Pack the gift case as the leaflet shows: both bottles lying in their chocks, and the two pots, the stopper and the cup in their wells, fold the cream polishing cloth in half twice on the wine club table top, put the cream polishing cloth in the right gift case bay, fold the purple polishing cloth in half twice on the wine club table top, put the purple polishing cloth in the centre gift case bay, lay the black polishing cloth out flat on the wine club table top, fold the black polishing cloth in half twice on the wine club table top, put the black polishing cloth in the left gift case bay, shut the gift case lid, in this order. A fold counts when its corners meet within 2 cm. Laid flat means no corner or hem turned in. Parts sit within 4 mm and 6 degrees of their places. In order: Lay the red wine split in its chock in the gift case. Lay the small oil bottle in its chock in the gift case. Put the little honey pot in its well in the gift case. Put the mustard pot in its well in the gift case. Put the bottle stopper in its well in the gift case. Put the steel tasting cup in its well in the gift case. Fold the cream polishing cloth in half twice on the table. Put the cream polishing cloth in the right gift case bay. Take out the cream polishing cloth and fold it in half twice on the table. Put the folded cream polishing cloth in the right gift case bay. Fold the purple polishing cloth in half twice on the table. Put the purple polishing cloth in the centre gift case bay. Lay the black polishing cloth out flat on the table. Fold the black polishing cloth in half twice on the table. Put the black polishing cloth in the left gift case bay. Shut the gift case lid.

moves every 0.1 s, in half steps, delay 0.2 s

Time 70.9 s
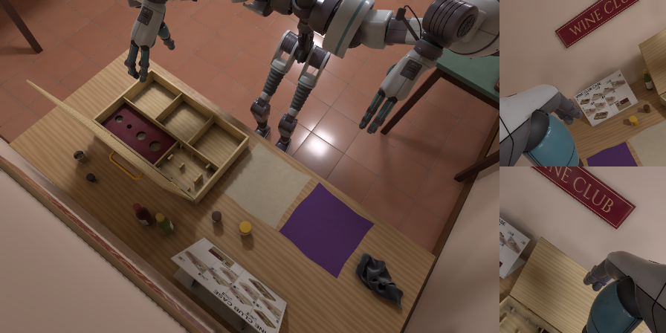C566 R444695418500600500447500415119t521487652i530630654m506630655e416716516 L600680376500600500553500585119t521514652i530370654m506370654e708675443

hold
E503510
E508533
E515558
E518572
E516562
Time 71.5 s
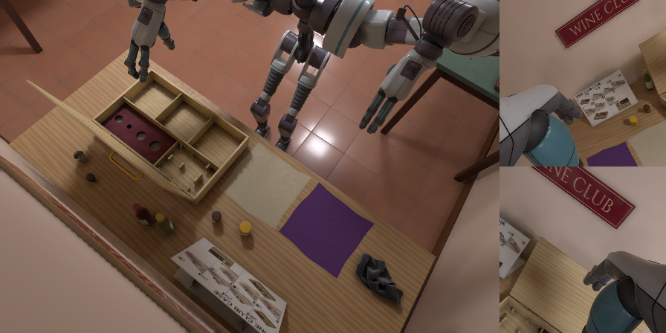C566 R444695418500600500447500415119t521487652i530630654m506630655e416716516 L600680376500600500553500585119t521514652i530370654m506370654e708675443

hold
hold
hold
hold
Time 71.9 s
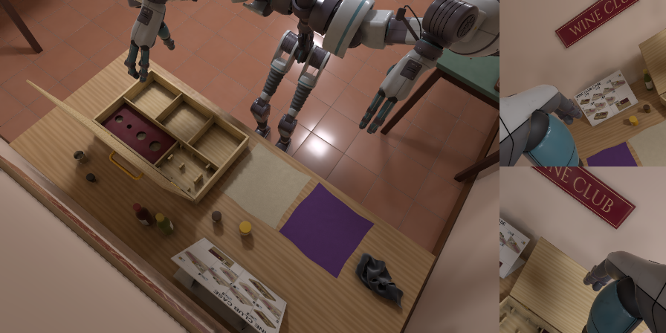C566 R444695418500600500447500415119t521487652i530630654m506630655e416716516 L600680376500600500553500585119t521514652i530370654m506370654e708675443

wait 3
B503500499
B513499498
B526499495
B541498493
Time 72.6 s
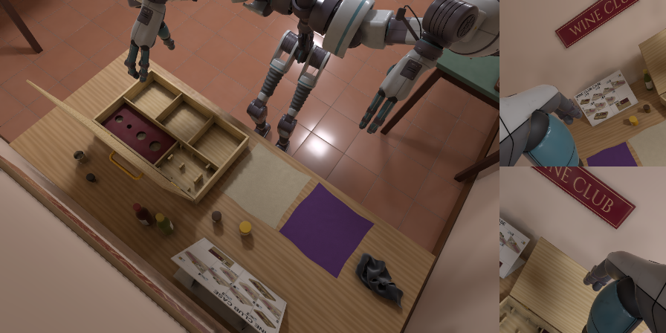C566 R444695418500600500447500415119t521487652i530630654m506630655e416716516 L600680376500600500553500585119t521514652i530370654m506370654e708675443

B552497490
B561497489
B565497488
B565496488
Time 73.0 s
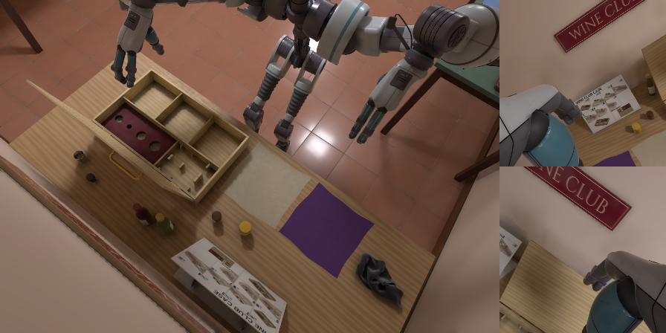C566 R434694409500600500445499416119t521486652i530630654m506630655e407716507 L589680364499600499554501584119t521514652i530370654m506370654e697675428

B562496488
B556497490
B547498491
B536498493
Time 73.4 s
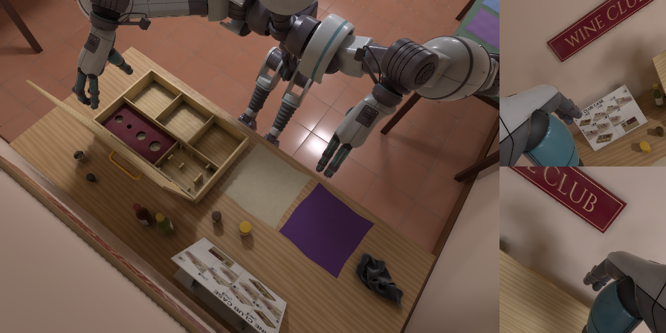C566 R413695391500600500443500418119t521486652i530630654m506630655e390716491 L566680341500600500557500582119t521514652i530370654m506370654e678675403

B522499496
hold
hold
hold
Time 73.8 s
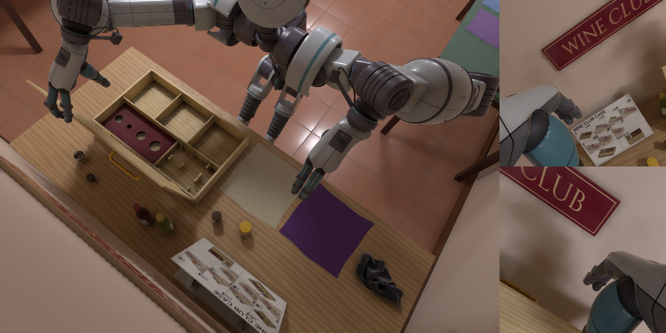C566 R400696381501600501441501419119t521486652i530630654m506630655e380716482 L552681327500600501559499581119t521514652i530370654m506370654e666675388

hold
hold
hold
hold
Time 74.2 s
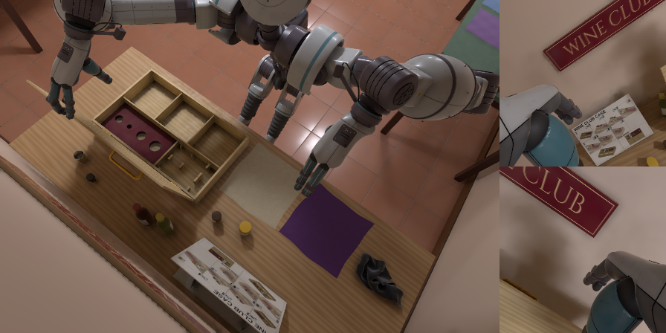C566 R402694383500600500441500419119t521486652i530630654m506630655e380716482 L555679330500600500559501581119t521514652i530370654m506370654e666675388

hold
hold
hold
L484512492504504502500
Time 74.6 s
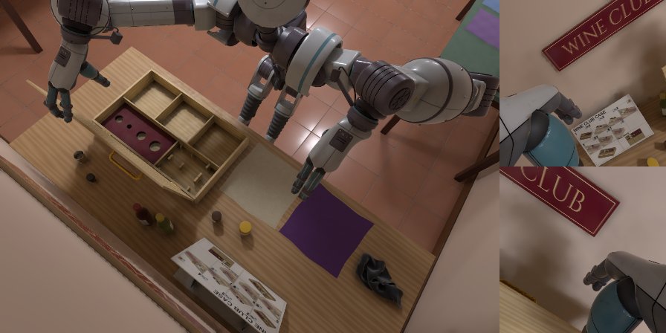C566 R401695382500600500441500419119t521486652i530630654m506630655e380716482 L553680328500600500559500581119t521514652i530370654m506370654e666675388

L465528479508506501500
L446546470512510503500
L438552469514512505500
L434558467515512507500
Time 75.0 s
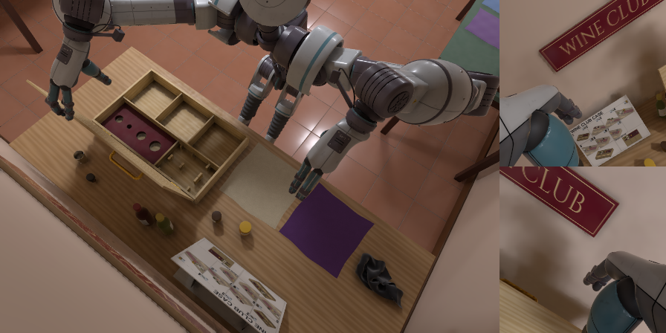C566 R401695382500600500441500419119t521486652i530630654m506630655e380716482 L551682328499600503561498579119t521514652i530370654m506370654e664674386

L434556467515512507500
L431554466515512507500
L432552468516512508500
L433552465516512508500
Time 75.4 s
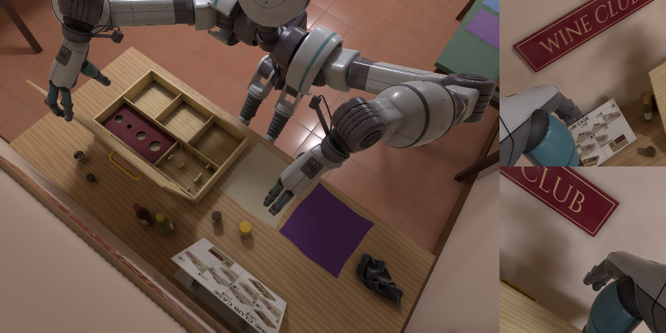C566 R401695382500600500441500419119t521486652i530630654m506630655e380716482 L537693321497599513567492573119t521514652i530370654m506370654e656671380

L436554463515512507500
L435556465515512507500
L433556469515514507500
L432558471516514508500
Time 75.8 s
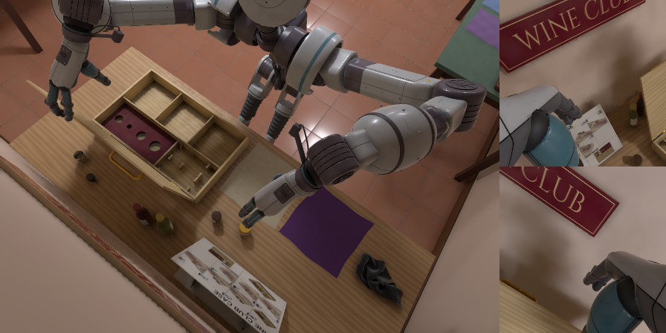C566 R401695382500600500441500419119t521486652i530630654m506630655e380716482 L523704315495597525574487566119t521514652i530370654m506370654e645669371

L433556469516512508500
L435556468515510507500
L432554468515512507500
L429556467515512507500
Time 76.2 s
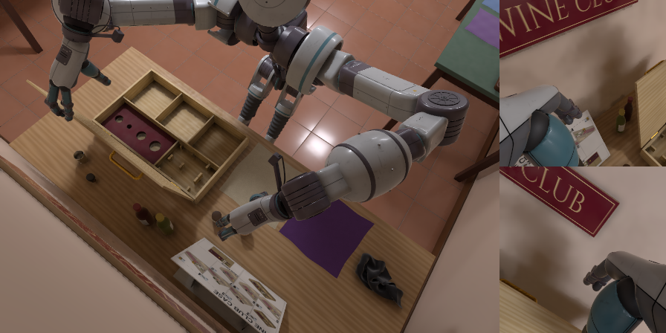C566 R401695382500600500441500419119t521486652i530630654m506630655e380716482 L510716309494593536581483557119t521514652i530370654m506370654e632670361

L431558466516512505500
L433558465516512505500
L434558467515512507500
L435558468515512507500
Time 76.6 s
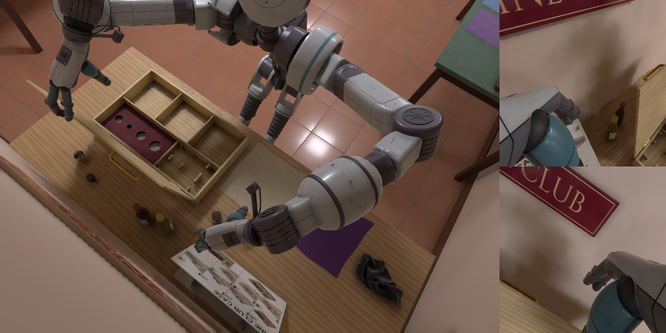C566 R401695382500600500441500419119t521486652i530630654m506630655e380716482 L496727303495588547586480547119t521514652i530370654m506370654e616675351

L437556471515512507500e421560459
L451544476512508506500e440562465
L468530484508504504500e462552475
L487514492504502502500e483530487
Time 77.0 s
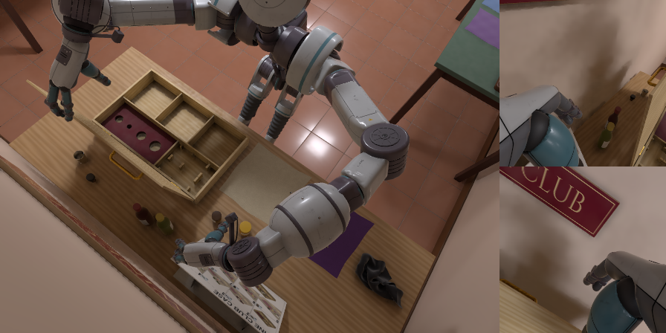C566 R401695382500600500441500419119t521486652i530630654m506630655e380716482 L482738297497582557591479536119t521514652i530370654m506370654e598685342

L496504501
hold
hold
L500504500
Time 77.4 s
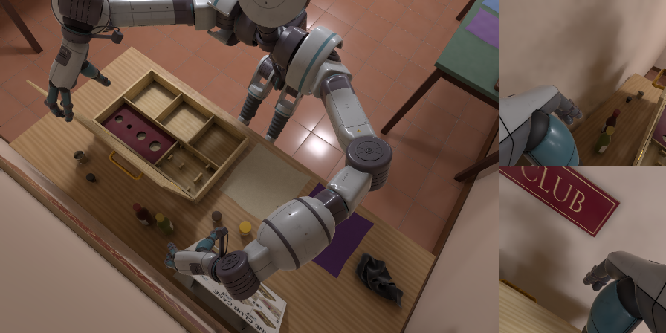C566 R401695382500600500441500419119t521486652i530630654m506630655e380715482 L478742294496580560592479533119t521514652i530370654m506370654e593692339

hold
L499502496
hold
hold
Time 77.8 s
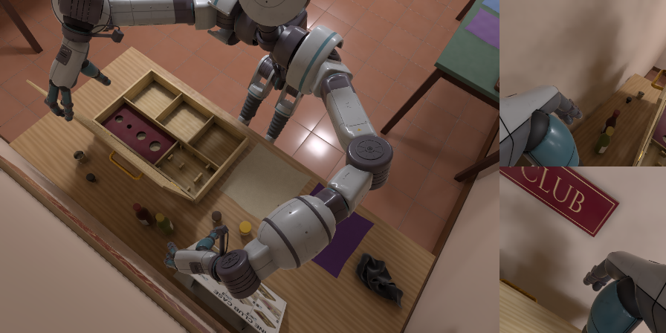C566 R401695382500600500441500419119t521486652i530630654m506630655e380716482 L478742295496580560592479534119t521514652i530370654m506370654e593692339

L500500500
hold
hold
L522496506501502502500t500499500i500501500e527512500
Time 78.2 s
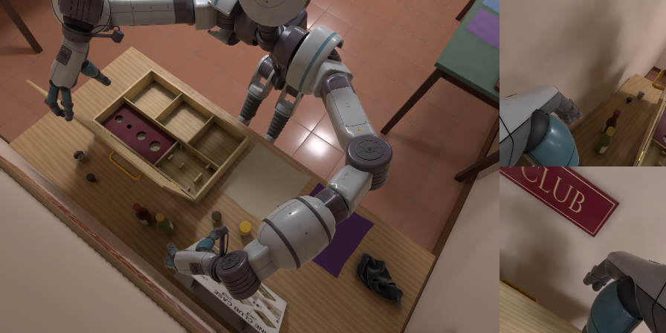C566 R401695382500600500441500419119t521486652i530630654m506630655e380716482 L478742294496580560592479534119t521514652i530370654m506370654e593692339

L547492513501504502500t500493502i500504501m500503500e553522501
L570486518502504503500t500499500i500501500m500501500e574520506
L582480524504506505500t500498501i500503501m500504500
L587478528504506505500t500496500i500505500m500505500
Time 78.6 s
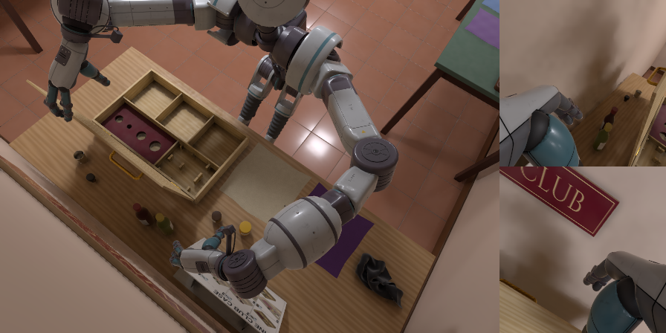C566 R401695382500600500441500419119t521486652i530630654m506630655e380716482 L483741296497580560593480532118t521510653i530373654m506371654e598694339

L587488531504506505500t500493500i500507500m500507500
L584486528504508505500t500494500i500505500m500508500
L586486524505508504500t500495500i500504500
L586486524505508504500t500494500i500506500m500505500
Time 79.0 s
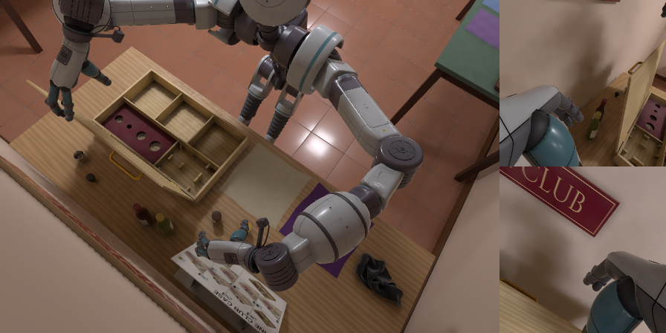C566 R401695382500600500441500419119t521486652i530630654m506630655e380716482 L501738302496579562594483528106t522505653i530379654m506377654e615696342

L588486525505506504500t500493500i500507500m500506500
L588484525505506504500t500494500m500508500
L586484524505508504500t500494500i500506500m500506500
L586484524506508505500t500494500i500505500m500507500
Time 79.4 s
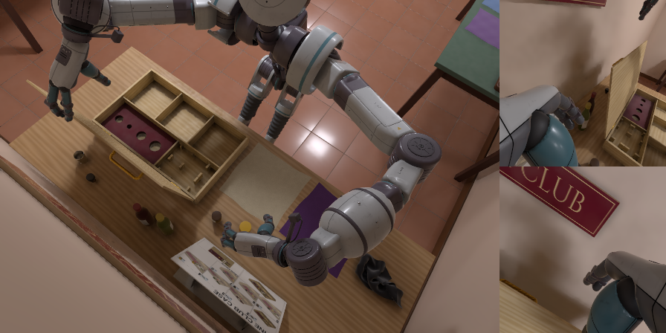C566 R401695382500600500441500419119t521486652i530630654m506630655e380716482 L519735307497577564596485523092t522498653i530386654m506385654e631700347

L585482522505508506500t500494500i500506500m500506500
L586484524504508505500t500495500i500505500m500508500
L582486524505508504500t500495500i500505500m500505500
L564488520t500495500i500505500m500505500
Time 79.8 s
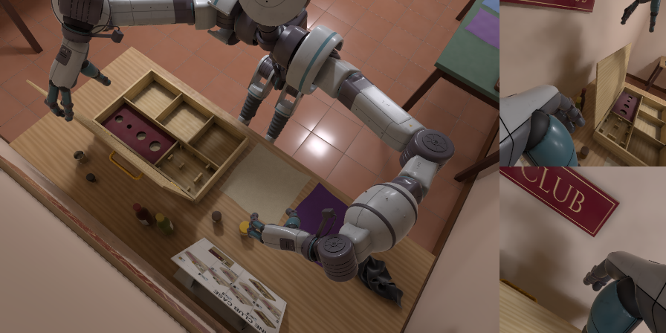C566 R401695382500600500441500419119t521486652i530630654m506630655e380716482 L536732312497575566598489518078t522491653i530392655m506393654e644705353

L544490513503504500500t500495500i500505500m500505500
L519494506t500495500i500505500
Li500504500m500503500
Lt500492500i500506500m500503500
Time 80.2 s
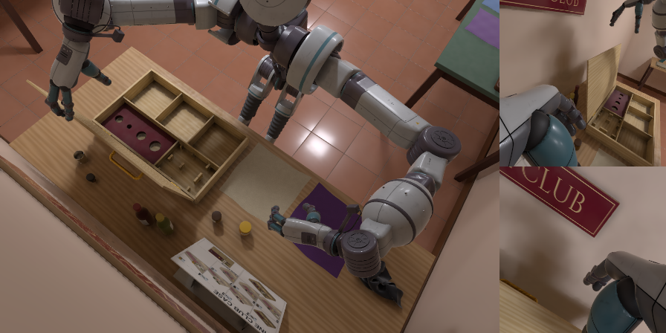C566 R401695382500600500441500419119t521486652i530630654m506630655e380716482 L549729316497574567598490515066t522486653i530399654m506400654e653709359

Lt499500500i500501500m500501500
L502500499t500497500i500503500m500501500
Lt500502500i500498500m500499500
L503500500t500501500
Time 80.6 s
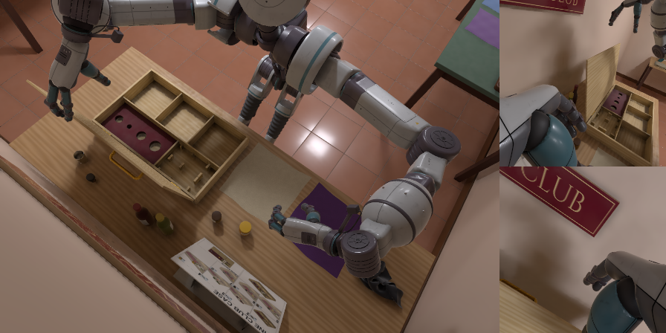C566 R401695382500600500441500419119t521486652i530630654m506630655e380716482 L548729316498574567598489515058t521481653i530403655m506402654e653709359

L501498502
L501498502e502510499
Le500508500
hold
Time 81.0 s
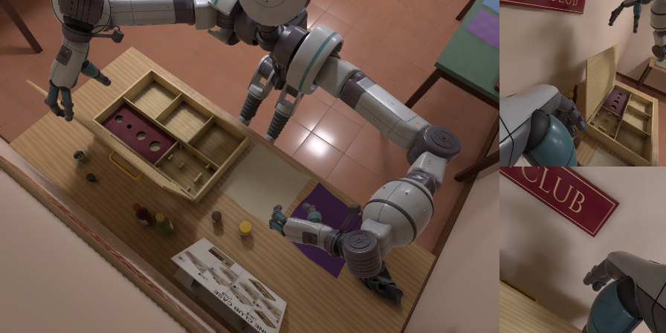C566 R401695382500600500441500419119t521486652i530630654m506630655e380716482 L549729316498574567598489515060t521482653i530402655m506402654e654709359

hold
hold
hold
L503502500
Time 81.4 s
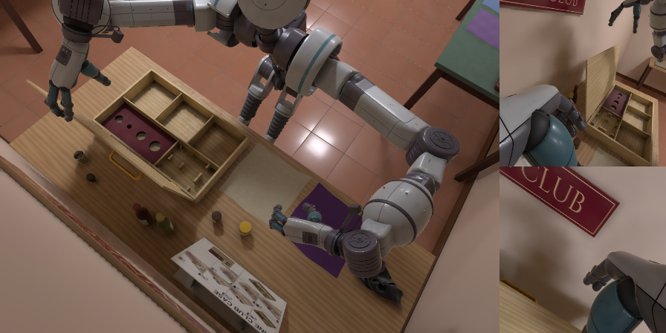C566 R401695382500600500441500419119t521486652i530630654m506630655e380716481 L549729316498574567598490515060t521482653i530402655m506402654e654710359

L504500499
L506500498500498500500
L508500497
L509500496500498500500
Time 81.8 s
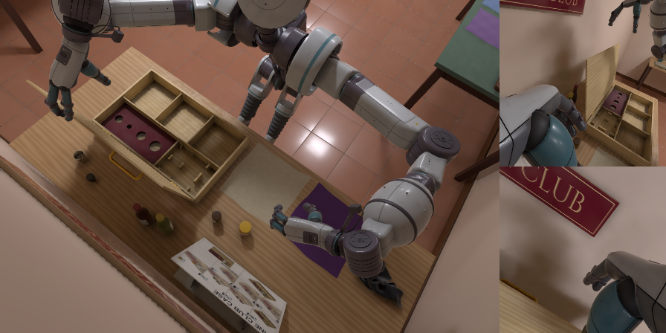C566 R401695382500600500441500419119t521486652i530630654m506630655e380716481 L550729316498574567598490515060t521482653i530402655m506402654e654710359

L509500496500498500500
L510500497500496500500e509496509
L512500496500496500500e510494510
L515498497500496500500e511500509
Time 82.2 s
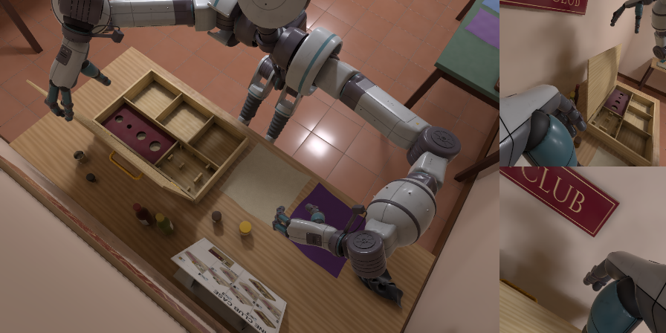C566 R401695382500600500441500419119t521486652i530630654m506630655e380716481 L551729315497574567598490516060t521482653i530402655m506402654e655711360

L516500495500496500500e511500509
L518502494500496500500e513500511
L520504493500496500500e513504511
L520500493498494501500e514502512
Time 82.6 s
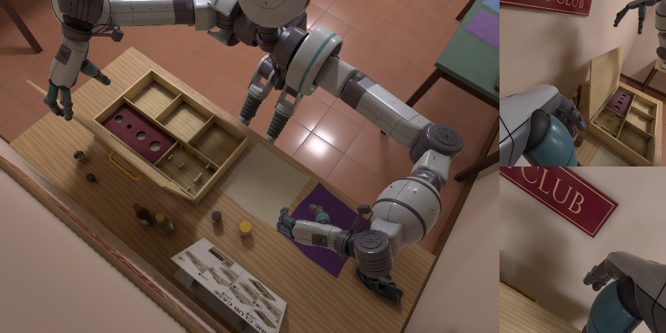C566 R401695382500600500441500419119t521486652i530630654m506630655e380716481 L554729315495574567598490519060t521482653i530402655m506402654e657710362

L520502493498494501500e514502512
L521502495500494500500e514506512
L523500494500494500500e514504512
L524504495500494500500e515504514
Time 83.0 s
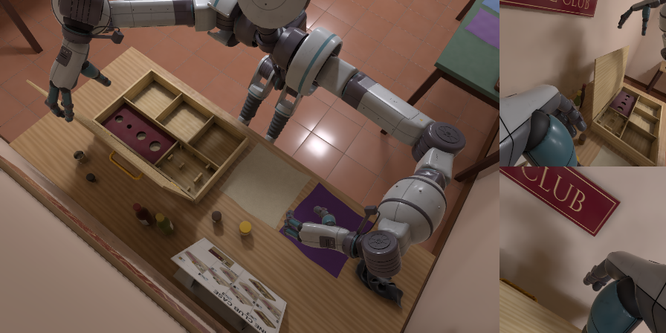C566 R401695382500600500441500419119t521486652i530630654m506630655e380717481 L558730313491574566597490523060t521482653i530402655m506402654e660711364

L525506494501494502500e515506514
L525506494501494502500e515506514
L524506492501494502500e515512511
L523506494501494502500e514512512
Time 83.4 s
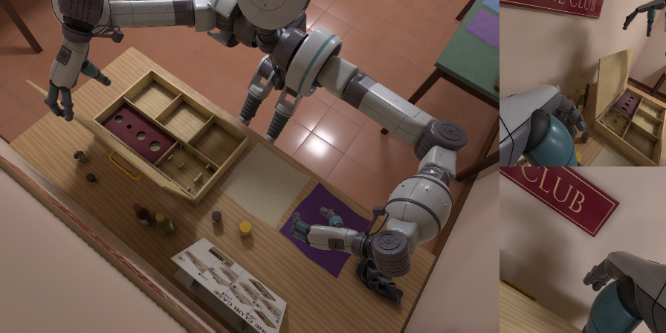C566 R401695382500600500441500419119t521486652i530630654m506630655e380717481 L563730312488574566596491528060t521482653i530402655m506402654e663712367

L525510494501494502500e515510514
L526512496501492502500e516514515
L523504494500492503500e518514514
L522516496501494502500e513518511
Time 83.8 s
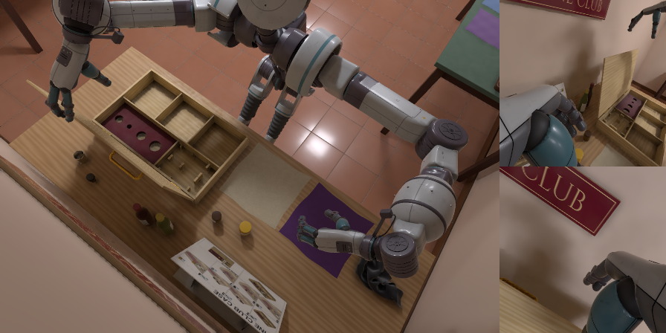C566 R401696382500600500441500419119t521486652i530630654m506630655e380717481 L568732311484573567594492532060t521482653i530402655m506402654e666714369

L521516495502494503500e513518511
L520518493502494503500e511522509
L517514493502494503500e510522510
L516518495502496503500e509520509
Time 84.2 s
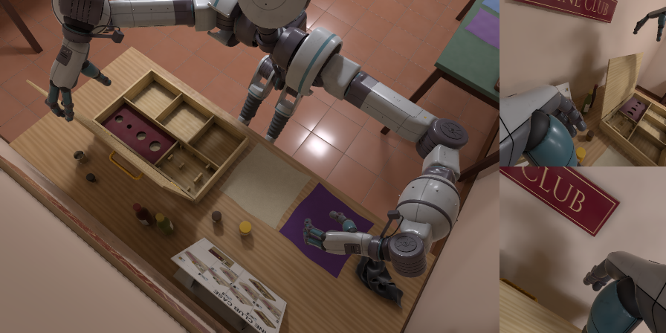C566 R401695382500600500441500419119t521486652i530630654m506630655e380717481 L572735310479572566593493537060t521482653i530402655m506402654e669718372

L512520496502496503500
L509518496504496505500
L508522497505496504500
L505522496504496505500
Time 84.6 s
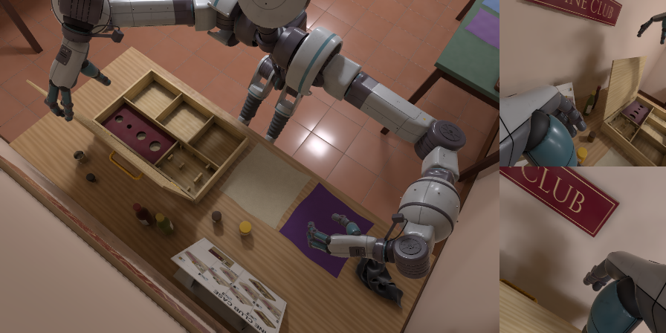C566 R401695382500600500441500419119t521486652i530630654m506630655e380716481 L575738308475570567592495540060t521482653i530402655m506402654e671723374

L501522494502496503500
L498522497504498505500e500524500
L495522496505498504500e499514498
L490524497505498504500e499502498
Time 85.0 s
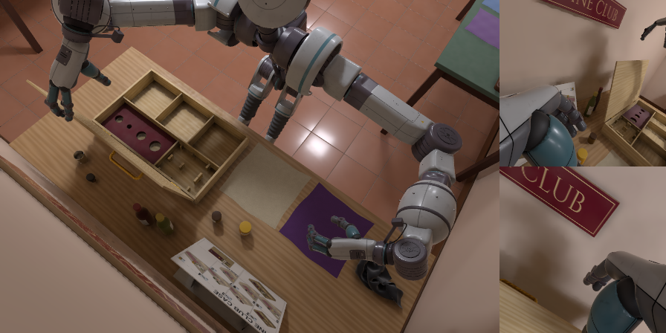C566 R401695382500600500441500419119t521486652i530630654m506630655e380716481 L575743308471567568591497542060t521482653i530402655m506402654e672728374

L488518497504500505500e500474500
L484522499
L482522499502500503500
L476524498504500505500
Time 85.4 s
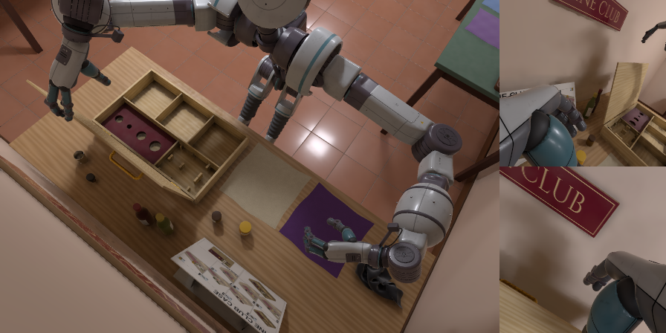C566 R401695382500600500441500419119t521486652i530630654m506630655e380716481 L573747307469564570591498542060t521482653i530402655m506402654e672728374

L473520497504502505500
L470518497502502503500
L467516499502502503500
L466514500502502503500
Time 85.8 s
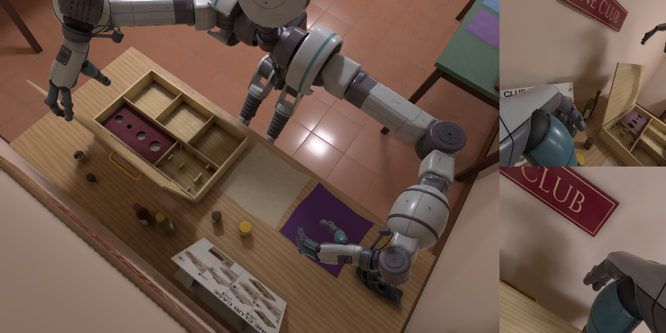C566 R401695382500600500441500419119t521486652i530630654m506630655e380716481 L568751307468562572591500541060t521482653i530402655m506402654e670721372

L463512500502504503500
L461512501501504502500e469458478
L458512501501504502500e472478478
L457508502501504502500e476500478
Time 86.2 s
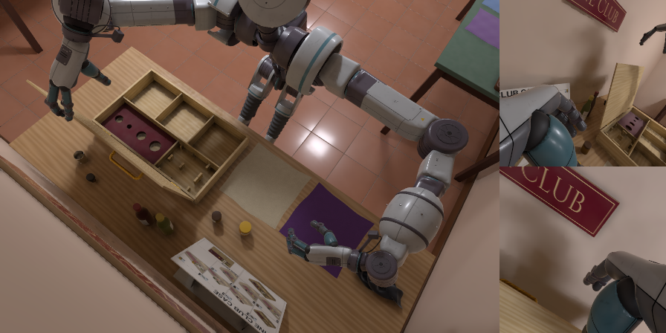C566 R401695382500600500441500419119t521486652i530630654m506630655e380716481 L561754307468560574592501539060t521482653i530402655m506402654e665712368

L455506503501506502500e478510479
L456502505500506500500e476506478
L456504505500506500500e476504480
L454500504500504500500e475502479
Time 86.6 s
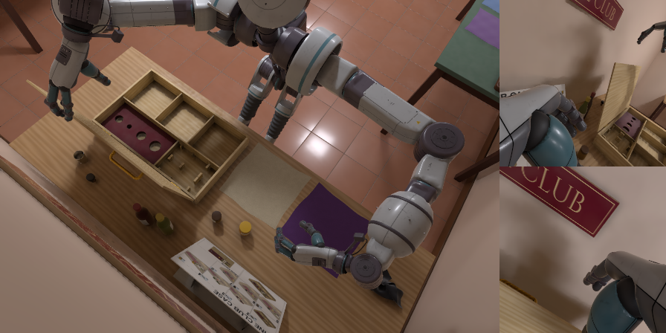C566 R401695382500600500441500419119t521486652i530630654m506630655e380716481 L552755307471559575594501535060t521482653i530402655m506402654e659710364

L454498504500504500500
L455498506499506498500e473496480
L455496506497506500500e470492480
L456496507497506500500e471490481
